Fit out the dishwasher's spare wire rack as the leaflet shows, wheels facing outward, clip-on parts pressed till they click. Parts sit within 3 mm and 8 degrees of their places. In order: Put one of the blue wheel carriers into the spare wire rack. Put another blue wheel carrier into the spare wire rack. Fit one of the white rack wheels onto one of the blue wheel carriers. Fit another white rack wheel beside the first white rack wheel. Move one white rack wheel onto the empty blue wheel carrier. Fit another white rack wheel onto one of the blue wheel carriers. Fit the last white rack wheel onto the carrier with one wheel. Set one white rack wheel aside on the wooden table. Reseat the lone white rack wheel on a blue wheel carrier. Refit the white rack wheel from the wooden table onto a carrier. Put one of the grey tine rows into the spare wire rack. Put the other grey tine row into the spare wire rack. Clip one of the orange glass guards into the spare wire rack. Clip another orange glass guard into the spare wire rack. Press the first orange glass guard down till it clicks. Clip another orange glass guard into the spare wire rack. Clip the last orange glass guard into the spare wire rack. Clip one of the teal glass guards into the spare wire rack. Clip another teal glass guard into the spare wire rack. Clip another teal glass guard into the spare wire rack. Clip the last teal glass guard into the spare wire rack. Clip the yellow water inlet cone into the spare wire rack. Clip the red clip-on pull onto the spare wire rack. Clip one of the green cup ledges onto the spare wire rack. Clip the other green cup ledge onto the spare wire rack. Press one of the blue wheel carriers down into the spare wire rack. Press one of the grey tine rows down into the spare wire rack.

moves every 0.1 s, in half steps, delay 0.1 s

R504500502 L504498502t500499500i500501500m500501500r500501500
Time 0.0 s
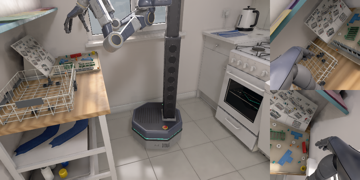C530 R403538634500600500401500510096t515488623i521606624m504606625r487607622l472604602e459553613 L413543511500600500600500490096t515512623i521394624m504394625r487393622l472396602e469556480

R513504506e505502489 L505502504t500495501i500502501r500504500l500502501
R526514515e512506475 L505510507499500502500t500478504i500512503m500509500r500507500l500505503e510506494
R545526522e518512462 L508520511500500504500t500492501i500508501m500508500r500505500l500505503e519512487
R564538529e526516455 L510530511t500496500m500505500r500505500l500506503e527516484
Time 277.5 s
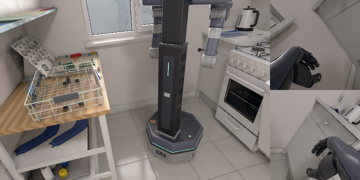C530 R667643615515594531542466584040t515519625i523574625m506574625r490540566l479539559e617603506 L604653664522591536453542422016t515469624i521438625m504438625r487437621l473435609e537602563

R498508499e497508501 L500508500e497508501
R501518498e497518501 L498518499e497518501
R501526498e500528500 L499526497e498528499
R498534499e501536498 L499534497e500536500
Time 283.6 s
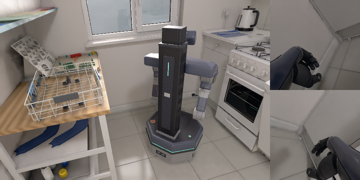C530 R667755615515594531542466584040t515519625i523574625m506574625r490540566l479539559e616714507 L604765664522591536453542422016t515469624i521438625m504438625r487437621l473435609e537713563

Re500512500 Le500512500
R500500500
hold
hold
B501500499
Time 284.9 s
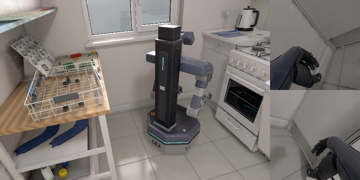C530 R680757622521594527557466574040t515519625i523574625m506574625r490540566l479539559e609718526 L628767683529591531439542433016t515469624i521438625m504438625r487437621l473435609e542717597

B546532438
B540528447
B531523458
B521516471
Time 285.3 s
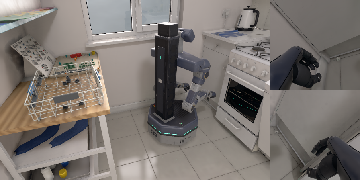C530 R693758626525594523570466563040t515519625i523574625m506574625r490540566l479539559e606718545 L653768696534591525428542445016t515469624i521438625m504438625r487437621l473435609e553717627

B510507485
hold
hold
hold
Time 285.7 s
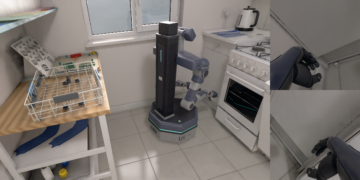C530 R697758627526594521574466558040t515519625i523574625m506574625r490540566l479539559e606718550 L662768698535591523425542450016t515469624i521438625m504438625r487437621l473435609e558717635

hold
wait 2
Li500499500
Lt500507501i499491502m500505497r500502499
Lt500521503i498476503m501517482r501514489l502508497
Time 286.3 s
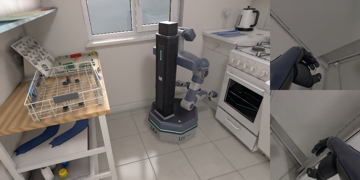C530 R697758627526594521574466559040t515519625i523574625m506574625r490540566l479539559e606718550 L661768698535591523425542450016t515469624i521438625m504438625r487437621l473435609e558717635

Lt500534501i496464500m502520463r502522471l506521484
Lt500535497i495467496m500511463r503520454l507527464
Lt500524496i498480496m501502471r501507459l503516457
Li497492497m501499486r500499477
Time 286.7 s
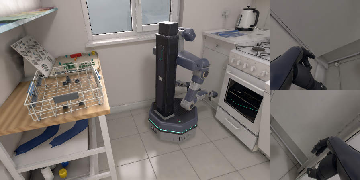C530 R697758627526594521574466559040t515519625i523574625m506574625r490540566l479539559e606718550 L661768698535591523425542450062t515505625i517399625m506457585r490462581l479462582e558717635

Lm500500493r500498493l499498487
Lm500500497r500500498l500499497
Ll501500498
Lr500500499l501500499
R498498499 B501500500
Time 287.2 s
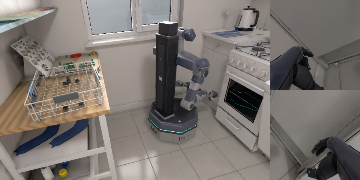C530 R697758627526594521574466559040t515519625i523574625m506574625r490540566l479539559e606718550 L661768698535591523425542450072t515512623i515394623m506457574r490460567l479461560e558717635

R494498499 B502500499
R489500499 B505500498
R487500498500498500500 B507500497
R486500498 B509500496
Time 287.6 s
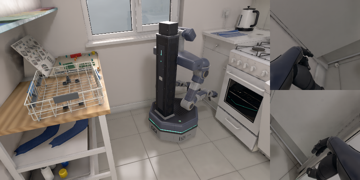C530 R697758627526594521574466558040t515519625i523574625m506574625r490540566l479539559e605717550 L663767699535591523425542450072t515512623i515394623m506457574r490460566l479461560e559717636

R482500496500498500500 B510500495
R478500496500498500500 B511500494
R475500497500498500500 B513500494
R473500496500498500500 B514500494
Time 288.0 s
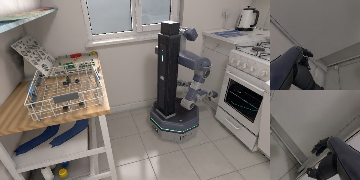C530 R697758627526594521574466558040t515519625i523574625m506574625r490540566l479539559e606716550 L668767700536591523424542451072t515512623i515394623m506457574r490460566l479461560e563717638

R473498496500496500500 B515501493
R471498495500496500500 B515501492
R469500494 B516500492
R469500494500498500500 B516500493
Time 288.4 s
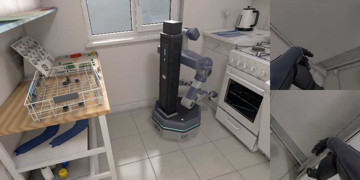C530 R697758627526594521574466559040t515519625i523574625m506574625r490540566l479539559e606713550 L676768701536591522423542453072t515512623i515394623m506457574r490460566l479461560e569717642

R471500495500496500500 B516500493
R470500497 B515500493
R473500496500498500500 B515500493
R474500494500498500500 B514500494
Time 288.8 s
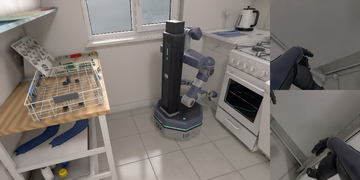C530 R697758627526594521574466558040t515519625i523574625m506574625r490540566l479539559e606709550 L684768702537591521422542454072t515512623i515394623m506457574r490460566l479461560e576717646

R478498496500496500500 B512501494
R479500497 B511501494
R481500498 B510500495
R486500498 B508500497
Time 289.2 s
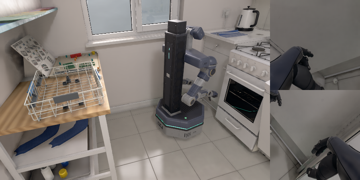C530 R697758627526594521574466559040t515519625i523574625m506574625r490540566l479539559e607706551 L691768704537591520421542456072t515512623i515394623m506457574r490460566l479461560e582717649

R487500498500498500500 B506500498
B504500498
R496498498
R498498499
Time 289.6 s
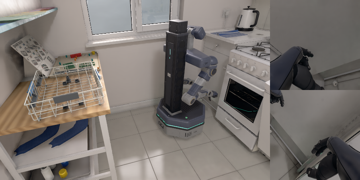C530 R698758627526594521574466559040t515519625i523574625m506574625r490540566l479539559e607705551 L693768704537591520421542456072t515512623i515394623m506457574r490460566l479461560e585717650

hold
hold
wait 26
R500504500 L500504500
R500516500e500516500 L500516500e500516500
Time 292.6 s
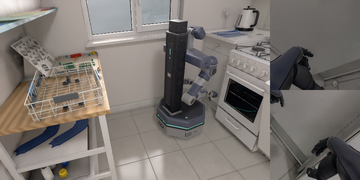C530 R697758627526594521574466559040t515519625i523574625m506574625r490540566l479539559e607704551 L693768704537591520421542456072t515512623i515394623m506457574r490460566l479461560e585717650

R500532500e500534500 L500532500e500534500
R498544499e500542500 L500544500e500544500
R498552499e502544501 L500552500e502544501
R500548500e502544501 L500548500e500542500
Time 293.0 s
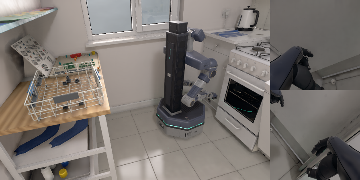C530 R697764627526594521574466559040t515519625i523574625m506574625r490540566l479539559e607710551 L693774704537591520421542456072t515512623i515394623m506457574r490460566l479461560e585723650

R500542500e502542501 L500542500e500542500
R500540500e500540500 L500540500e500540500
R500540500e500540500 L498540499e500540500
R500538500e500540500 L500536500e498540499
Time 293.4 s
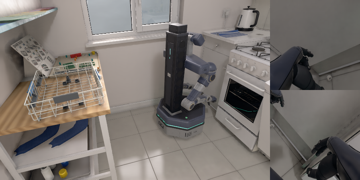C530 R697774627526594521574466559040t515519625i523574625m506574625r490540566l479539559e607720551 L693784704537591520421542456072t515512623i515394623m506457574r490460566l479461560e585732650

R500536500e498540499 L500536500e498540499
R500528500e498538499 L500528500e498540499
R500514500e498524499 L500514500e496526498
hold
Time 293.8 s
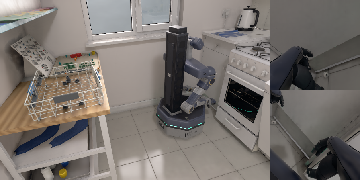C530 R697782627526594521574466559040t515519625i523574625m506574625r490540566l479539559e607728551 L693792704537591520421542456072t515512623i515394623m506457574r490460566l479461560e585741650

hold
hold
hold
hold
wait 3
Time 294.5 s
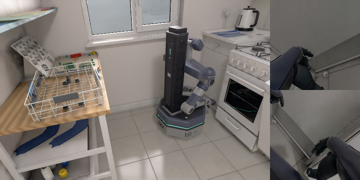C530 R697783627526594521574466559040t515519625i523574625m506574625r490540566l479539559e607729551 L693793704537591520421542456072t515512623i515394623m506457574r490460566l479461560e585742650

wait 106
L499504497505504503500t500496501i500504501
L499512497510510507500t500494501i500506502
L499520497515516510500t500495501
L502524496519520511500t500494501i500507501
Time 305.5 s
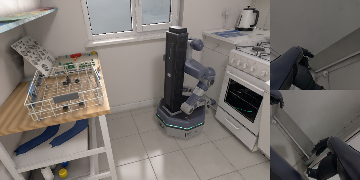C530 R697783627526594521574466559040t515519625i523574625m506574625r490540566l479539559e607729551 L693794704535591523417542463065t515508624i515399625m506457574r490460566l479461560e584742651

L502528496521520512500t500494502i500508502r500500499l500500499
L502528496521520512500t501482502i501518502m500500497r500500497l500500498
L500528496521522512500t500497499i500503499m501500500r500500499l500499500
L501526494519520511500t500502498i500497498m500500501r500500501l500500501
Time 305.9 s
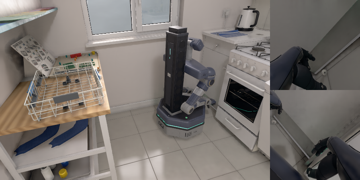C530 R697783627526594521574466559040t515519625i523574625m506574625r490540566l479539559e607729551 L693801703531590532409538483045t515495626i515413627m506456573r490460565l479461559e584743657

L502516496512512508500t500504498i500495498l500500501
Lt500493500i500508500m499500500r500499500e496502518
Lt500478500i501522500m500500497r500500497l501500497e491500522
Lt500501500i500498500m501500500r500500501l501500500e492500521
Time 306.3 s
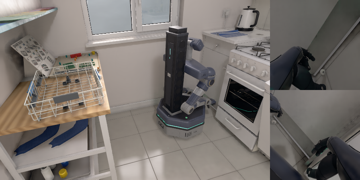C530 R697783627526594521574466559040t515519625i523574625m506574625r490540566l479539559e607729551 L693804703529588536406534492044t515495625i515414626m506457574r490459566l479461560e583744661

Lm500500501r500500501l500500501e493500519
Lm500500502e495500520
Le494500522
Le493498523
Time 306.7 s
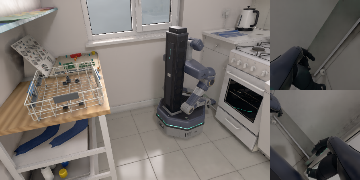C530 R697783627526594521574466559040t515519625i523574625m506574625r490540566l479539559e607729551 L693803703529589536406534492050t515497624i515409625m506457574r490460566l479461560e582744666

Le494498526
Le496498527
Le495498529
L500502500504502502500t500495500i500504500e497498530
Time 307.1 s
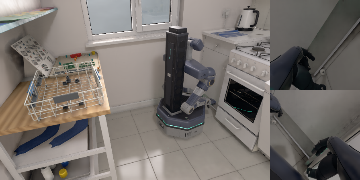C530 R697783627526594521574466559040t515519625i523574625m506574625r490540566l479539559e607729551 L693803703529589536406534492051t515498624i515409625m506457574r490460566l478461560e581744671

L501512498511510505500t500487500i500512500m500500499r500500499l501500499e502500523
L502520496515516510500t500496500i500503500m500499500r500501500
L502514496510510507500t500486499i501513499m500500499r500500499l500500499e506502516
L501504498504504502500t500504500i500496500m500500501r500500501l500500501e501500521
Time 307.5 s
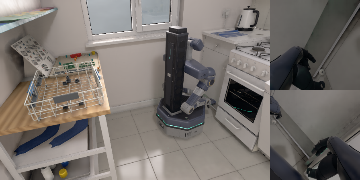C530 R697783627526594521574466559040t515519625i523574625m506574625r490540566l479539559e607729551 L694806703528587541405530502039t515490624i515416625m506456574r490460566l479461559e581743677

Ll500500501e499496524
Le499496524
L500502500502500501500t500499500i500502500e500496527
L501512498509508504500e506498529
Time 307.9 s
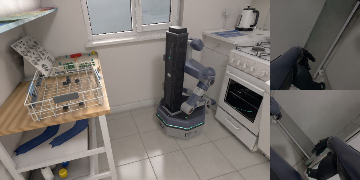C530 R697783627526594521574466559040t515519625i523574625m506574625r490540566l479539559e607729551 L694807702528587541405530503043t515493624i515414625m506456575r490460566l479461560e581743682

L502520496515516510500e511498528
L499516497512512508500e508498524
Le505498522
Le502496523
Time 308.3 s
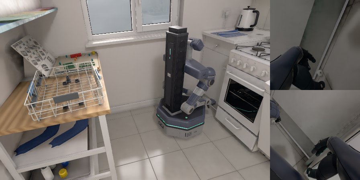C530 R697783627526594521574466559040t515519625i523574625m506574625r490540566l479539559e607729551 L694810702527585546404524512038t515490624i515417625m506456575r490460566l479461560e583742687

L501504498504504502500t500496500i500504500
L503516499513512506500e511500514
L507526499519520511500t500496500i500504500e522504510
L517532502523522513500t499500500i500501500e530510501
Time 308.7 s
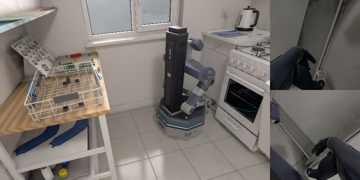C530 R697783627526594521574466559040t515519625i523574625m506574625r490540566l479539559e607729551 L694812702527583549404520520033t516487624i515421626m506456575r490460566l479461560e584742691

L528534502523522513500t500491499i501510499m500500498r500500499l500500499
L532538502521520512500t500499500i500501500m500500499
L532534502519518511500t500491499i500508499m500500499e545514486
L525526503515516510500t500502500i499496500m500500501e538508496
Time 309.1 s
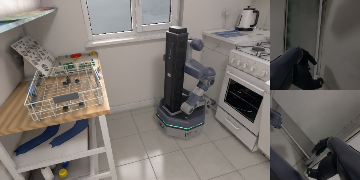C530 R697783627526594521574466559040t515519625i523574625m506574625r490540566l479539559e607729551 L700820703528577558407506536026t515482624i516426625m506456573r490460566l479461559e592745690

L517516502508510506500r500500501e523504498
L506506501504504502500e510502498
hold
L500498500
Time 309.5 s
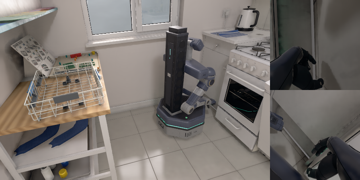C530 R697783627526594521574466559040t515519625i523574625m506574625r490540566l479539559e607729551 L703823703529574561410500543029t515483624i515423625m506456574r490460566l479461559e598746689

hold
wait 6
Le503496517
Le506494529
hold
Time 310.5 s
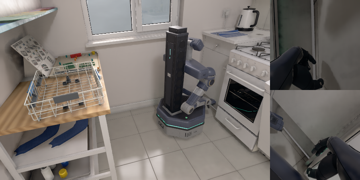C530 R697783627526594521574466559040t515519625i523574625m506574625r490540566l479539559e607729551 L703823703529574560410500543029t515483624i515423625m506456574r490460566l479461559e598746690

hold
hold
B501501500
B508507500
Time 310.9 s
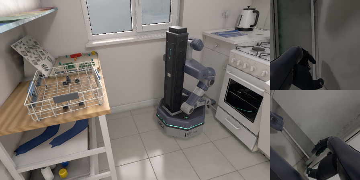C530 R697783627526594521574466559040t515519625i523574625m506574625r490540566l479539559e607729551 L703823704529574560410500543029t515483624i515423625m506456574r490460566l479461559e598745692

B520517500
B530525499
B532528499
B527523500
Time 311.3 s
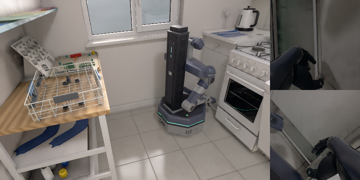C530 R703783638526594521574466559040t515519625i523574625m506574625r490540566l479539559e611729560 L709823714529574560410500543029t515483624i515423625m506456574r490460566l479461559e603745701

B516514500
hold
hold
hold
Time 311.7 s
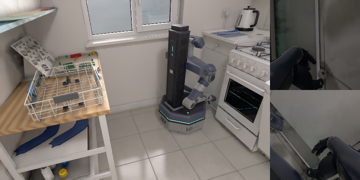C530 R706783645526594521574466559040t515519625i523574625m506574625r490540566l479539559e615729569 L712823721529574560410500543029t515483624i515423625m506456574r490460566l479461559e607745711

hold
hold
hold
L497504505500508500500e496500500
L497508512500514500500e494500499
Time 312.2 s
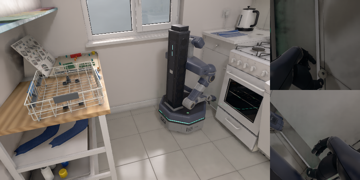C530 R706783645526594521574466559040t515519625i523574625m506574625r490540566l479539559e615729569 L712823721529574560410500543029t515483624i515423625m506456574r490460566l479461559e607745710

L497510516500510500500e497502492
L500512513e503504484
L506514512
L506514510
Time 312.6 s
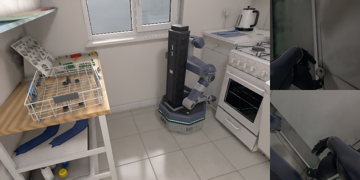C530 R706783645526594521574466559040t515519625i523574625m506574625r490540566l479539559e615729569 L712825724533574558413500549029t515483624i515423625m506456574r490460566l479461559e607746709

L505512507
L503508504
L501504503
hold
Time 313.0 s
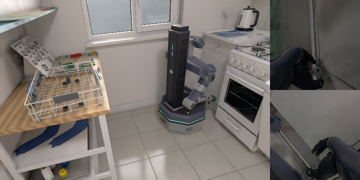C530 R706783645526594521574466559040t515519625i523574625m506574625r490540566l479539559e615729569 L713828726533574558413500549029t515483624i515423625m506456574r490460566l479461559e609747704

hold
hold
L497498501t500498500i500501500
L495500502t500493500i500506500m500500498r500500498l500500499
